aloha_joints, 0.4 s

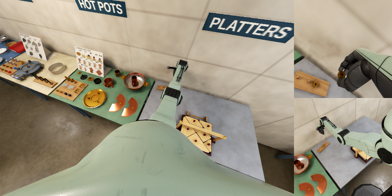R joints 24 53 38 4 -54 -6, 833 -296 1044, 0 0 -100, 95 -32 0, 19, tips 19 37 148, 31 75 150, 8 74 150, -13 51 67. Torso joints 808. Base. Camera 100 -1 1774, 53 -1 -84, -1 -100 0
[0.412, 0.920, 0.663, 0.066, -0.943, -0.112, 0.16, 0.019, 0.037, 0.148, 0.031, 0.075, 0.150, 0.008, 0.074, 0.150, -0.013, 0.051, 0.067, 0.808, 0.000, 0.000, 0.000]

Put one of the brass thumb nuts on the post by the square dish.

[0.410, 0.924, 0.639, 0.066, -0.924, -0.112, 0.03, 0.022, 0.053, 0.144, 0.029, 0.066, 0.147, 0.008, 0.068, 0.147, -0.013, 0.051, 0.068, 0.823, 0.000, 0.000, 0.000]
